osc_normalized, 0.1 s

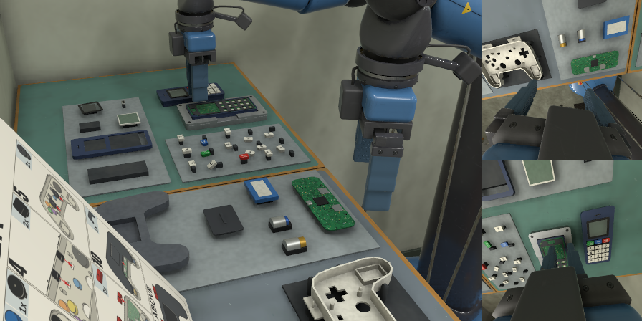R 420 -336 44, 0 0 -100, -37 -93 0, 24. L 494 116 111, 0 0 -100, -71 -71 0, 94. Camera 959 420 448, -56 -65 -51, -76 65 1

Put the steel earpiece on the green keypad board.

[0.070, -0.073, 0.001, 0.000, 0.000, 0.000, 0.50, 0.000, 0.000, 0.000, 0.000, 0.000, 0.000, -1.00]
